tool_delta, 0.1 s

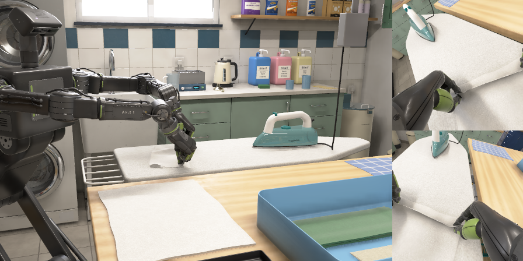R -49 442 1341, -19 92 35, 98 21 -2, 0, tips 10 44 124, 16 52 125, 7 45 63, -10 43 56, -22 42 51. L -56 444 1528, -23 95 -22, -96 -26 -10, 0, tips 10 -45 121, 20 -49 123, 7 -45 63, -10 -43 56, -22 -42 51. Camera 462, 0 24 97, 100 -1 0

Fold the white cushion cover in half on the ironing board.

R500504500497501499500t507518493i504482492m500500501r500500500l501499500 L500496499502500501500t507489496i499511494r500500500l500501501
